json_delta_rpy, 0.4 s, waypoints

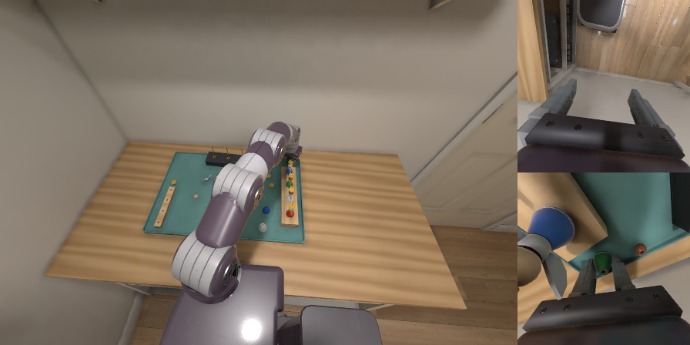R -154 -749 824, -10 -22 -97, 91 -41 0, 31. L 403 87 1075, 0 0 -100, 0 100 0, 94. Base. Head -86 52. Camera -55 -78 1588, 4 -61 -79, -100 -7 0

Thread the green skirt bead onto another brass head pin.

{"right": {"position": {"x": -0.4, "y": -0.1, "z": 2.0}, "rotation": {"roll": -0.2, "pitch": 0.0, "yaw": 0.0}, "grip": 0.30}, "left": {"position": {"x": 0.1, "y": 0.0, "z": 0.0}, "rotation": {"roll": 0.0, "pitch": 0.1, "yaw": 0.0}}, "base": {"forward": 0.0, "left": 0.1, "turn_left": 0.0}, "head": {"pan": 0.1, "tilt": 0.0}}
